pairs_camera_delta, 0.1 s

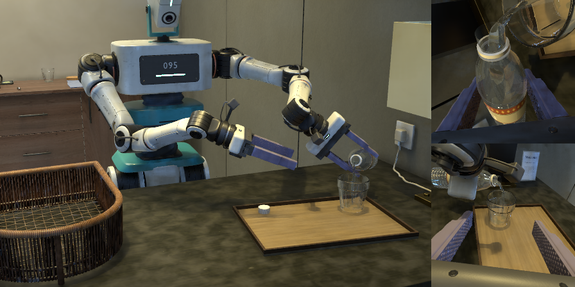R 199 40 1417, 94 35 4, -6 27 -96, 96. L 426 55 1512, 80 55 25, -60 76 26, 63. Camera 565, 0 -96 -26

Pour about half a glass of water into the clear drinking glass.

R: position x=+0 y=+0 z=+0 | L: position x=+0 y=-3 z=+0 rotation rx=+1.5 ry=+0.1 rz=-0.5 grip=-10
